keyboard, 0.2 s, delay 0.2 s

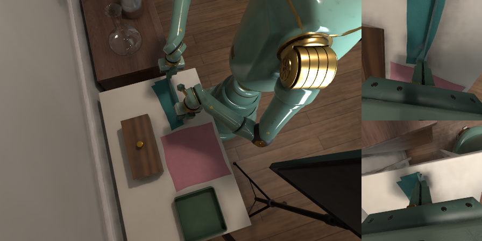R -55 864 482, -16 99 -5, 95 17 28, 2. L 9 862 273, -26 96 -7, 93 27 26, 3. Base. Camera 1738, 0 96 28, 100 0 0

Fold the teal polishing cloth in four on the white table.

R> d12 f11 w3 x2 L> d11 f11 w3 i1 l1 x3
